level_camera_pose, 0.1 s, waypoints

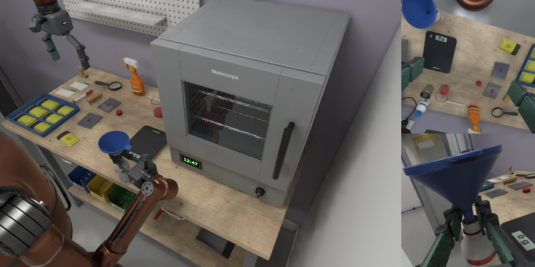R -355 785 698, -78 0 63, 63 0 78, 23. L -472 468 849, 0 100 0, -88 0 48, 138. Camera 933, -2 70 72, 100 3 0
R411696425422500563563500578023 L382617462500600500412500548138

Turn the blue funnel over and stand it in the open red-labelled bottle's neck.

R411696425422499563563501578031
